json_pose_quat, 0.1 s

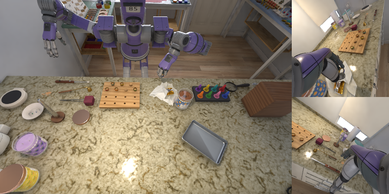R 297 -437 207, 0 0 -100, 99 -12 0, 96, tips 15 -12 123, 21 106 124, 4 106 125, -13 107 122. L 423 171 114, 0 -1 -100, -74 67 0, 14, tips 15 -32 124, 24 -60 125, 7 -62 125, -10 -42 56. Base. Camera 1003 16 694, -57 6 -82, 5 100 4
{"right": {"position": [0.297, -0.437, 0.207], "rotation": [0.000, -0.749, -0.663, -0.003], "gripper": 0.096, "thumb": [0.015, -0.012, 0.123], "index": [0.021, 0.106, 0.124], "middle": [0.004, 0.106, 0.125], "ring": [-0.013, 0.107, 0.122]}, "left": {"position": [0.423, 0.171, 0.114], "rotation": [0.001, 0.403, -0.915, 0.003], "gripper": 0.014, "thumb": [0.015, -0.032, 0.124], "index": [0.024, -0.060, 0.125], "middle": [0.007, -0.062, 0.125], "ring": [-0.010, -0.042, 0.056]}, "base": [0.000, 0.000, 0.000]}

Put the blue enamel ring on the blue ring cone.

{"left": {"position": [0.434, 0.238, 0.117], "rotation": [0.000, 0.482, -0.876, 0.000], "gripper": 0.000, "thumb": [0.017, -0.043, 0.121], "index": [0.023, -0.055, 0.124], "middle": [0.006, -0.057, 0.124], "ring": [-0.010, -0.042, 0.057]}}
